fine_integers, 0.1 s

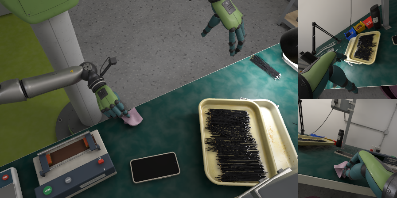R 446 14 29, 64 23 -74, 76 -37 54, 0, tips 15 37 125, 16 52 126, 6 44 73, -10 40 64, -21 39 58. L 545 335 269, 0 0 -100, -100 -7 0, 96, tips 15 12 123, 21 -106 124, 4 -106 125, -13 -107 122, -28 -104 102. Camera 796 -202 783, -39 37 -85, 66 75 2
44580,1373,2855,22081,16309,10260,0,1490,3721,12538,1639,5216,12581,609,4382,7258,-1007,4016,6425,-2131,3930,5799,54480,33463,26895,-23006,21391,1,9600,1502,1194,12310,2112,-10562,12425,401,-10616,12531,-1257,-10692,12153,-2816,-10435,10223

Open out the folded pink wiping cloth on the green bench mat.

44581,1372,2853,22081,16309,10260,0,1581,5139,12055,1835,3883,12099,609,4382,6958,-1007,4016,6125,-2031,4030,5499,54481,33462,26895,-23006,21392,1,9600,1502,1194,12310,2112,-10562,12425,401,-10616,12531,-1257,-10692,12153,-2816,-10435,10223
